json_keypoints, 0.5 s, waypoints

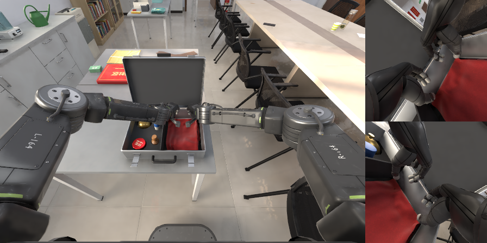R 639 -49 862, 26 0 -97, 90 37 24, 24, tips 13 21 104, 20 58 106, 5 58 105, -8 34 55, -18 33 50. L 641 43 862, 26 0 -97, -89 38 -24, 25, tips 12 -21 104, 19 -58 105, 6 -58 105, -8 -34 55, -18 -33 50. Base. Head 0 50. Camera 133 0 1422, 64 0 -77, 0 -100 0
{"right": {"points": [608.5, -49.0, 977.9, 619.2, -57.5, 856.6, 659.2, -41.2, 867.2], "thumb": [12.8, 21.0, 104.4], "index": [19.8, 58.1, 105.6], "middle": [5.5, 57.8, 105.4], "ring": [-8.1, 33.9, 55.3], "little": [-17.6, 33.2, 49.9]}, "left": {"points": [610.1, 43.2, 977.8, 621.1, 51.5, 856.6, 661.1, 34.4, 867.3], "thumb": [12.5, -20.8, 104.5], "index": [19.5, -58.2, 105.2], "middle": [5.5, -58.3, 105.4], "ring": [-8.1, -33.9, 55.4], "little": [-18.1, -33.2, 49.9]}, "base": [0.0, 0.0, 0.000], "head": [0.000, 0.871]}

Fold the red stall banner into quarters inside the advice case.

{"right": {"points": [544.9, -62.8, 1092.2, 534.9, -70.8, 970.8, 576.3, -54.6, 974.5], "thumb": [12.7, 21.0, 104.4], "index": [19.7, 58.0, 105.6], "ring": [-8.2, 33.7, 54.4], "little": [-17.3, 33.2, 50.1]}, "left": {"points": [547.0, 57.9, 1092.3, 536.9, 66.3, 971.0, 577.9, 49.3, 974.6], "thumb": [12.4, -20.9, 104.5], "index": [20.3, -59.0, 105.1], "middle": [5.6, -58.1, 105.4], "ring": [-8.2, -33.8, 54.7], "little": [-18.0, -33.3, 49.8]}, "base": [-0.2, -0.1, -0.001]}
